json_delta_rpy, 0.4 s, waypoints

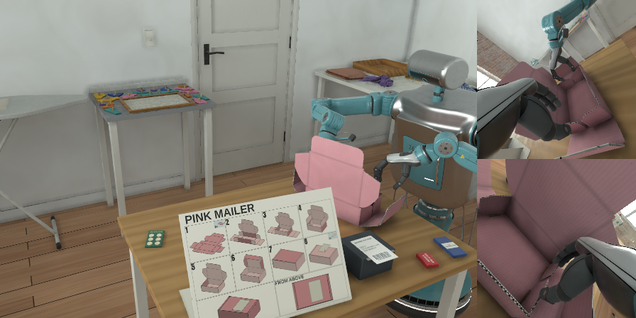R 628 -94 83, 1 1 -100, 92 40 1, 56, tips 15 11 125, 21 81 125, 4 84 125. L 550 153 152, 18 -16 -97, -50 83 -23, 40, tips 15 -19 124, 21 -74 125, 4 -74 125. Base. Camera 1643 997 801, -47 -78 -41, -86 51 1

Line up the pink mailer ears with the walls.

{"right": {"position": {"x": -0.1, "y": -0.9, "z": -6.9}, "rotation": {"roll": -0.1, "pitch": 0.2, "yaw": 0.0}, "grip": 0.56, "thumb": {"thumb_x": 0.3, "thumb_y": 1.4, "thumb_z": -0.3}, "index": {"index_x": 0.0, "index_y": 0.6, "index_z": 0.4}, "middle": {"middle_x": 0.0, "middle_y": -2.0, "middle_z": 0.0}}, "left": {"position": {"x": -4.2, "y": 53.7, "z": -3.5}, "rotation": {"roll": -9.7, "pitch": 8.1, "yaw": 11.9}, "thumb": {"thumb_x": 0.2, "thumb_y": -0.1, "thumb_z": 0.0}, "index": {"index_x": 0.0, "index_y": 0.8, "index_z": -0.1}, "middle": {"middle_x": 0.0, "middle_y": -0.1, "middle_z": 0.0}}}
